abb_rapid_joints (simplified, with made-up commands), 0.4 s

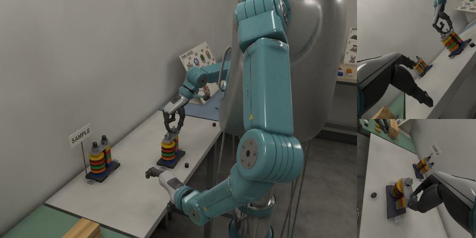R joints 15 31 -55 109 18 -55 18, 347 -73 128, 0 0 -100, 75 66 0, 12, tips 15 27 124, 15 64 126, 6 45 63. L joints -20 48 -40 86 35 37 -5, 274 250 82, 55 -33 -77, -66 40 -64, 96, tips 15 12 123, 21 -106 124, 4 -106 125. Torso joints 503. Base. Camera -36 970 710, 30 -85 -44, -94 -33 0
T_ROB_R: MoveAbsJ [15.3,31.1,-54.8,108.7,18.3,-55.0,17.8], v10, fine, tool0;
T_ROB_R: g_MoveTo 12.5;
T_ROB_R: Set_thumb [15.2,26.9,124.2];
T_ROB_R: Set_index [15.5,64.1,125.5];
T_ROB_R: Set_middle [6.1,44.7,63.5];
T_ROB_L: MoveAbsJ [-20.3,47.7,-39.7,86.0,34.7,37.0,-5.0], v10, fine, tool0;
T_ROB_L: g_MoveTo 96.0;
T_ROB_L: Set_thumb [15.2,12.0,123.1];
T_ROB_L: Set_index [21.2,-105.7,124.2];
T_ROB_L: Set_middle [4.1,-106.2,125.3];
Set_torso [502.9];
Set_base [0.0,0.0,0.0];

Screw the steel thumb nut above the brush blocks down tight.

T_ROB_R: g_MoveTo 17.6;
T_ROB_R: Set_thumb [6.1,24.3,124.3];
T_ROB_R: Set_index [23.7,66.6,125.7];
T_ROB_R: Set_middle [6.1,44.8,66.9];
Set_base [-0.1,0.1,0.0];
